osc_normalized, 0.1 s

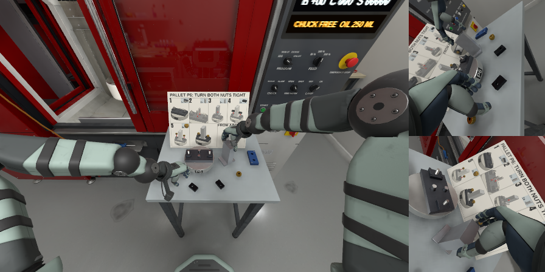R 565 -113 1027, 0 -1 -100, 88 48 -1, 74, tips 12 -3 105, 18 84 106, 3 84 105, -11 84 102. L 418 94 966, 0 -1 -100, -77 64 -1, 36, tips 13 -15 104, 18 -63 105, 3 -64 105, -10 -64 102. Base. Head 0 43. Camera 137 1 1480, 72 0 -69, 0 -100 0

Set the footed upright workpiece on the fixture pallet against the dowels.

[0.001, -0.001, -0.037, 0.000, 0.000, 0.000, -0.81, 0.000, 0.000, 0.000, 0.000, 0.000, 0.000, 0.000, 0.000, 0.000, 0.000, 0.000, 0.000, 0.000, 0.000, 0.000, 0.000, 0.000, 0.000, 0.11, 0.000, 0.000, 0.000, 0.000, 0.000, 0.000, 0.000, 0.000, 0.000, 0.000, 0.000, 0.000, 0.000, 0.000, 0.000, 0.000, 0.000]
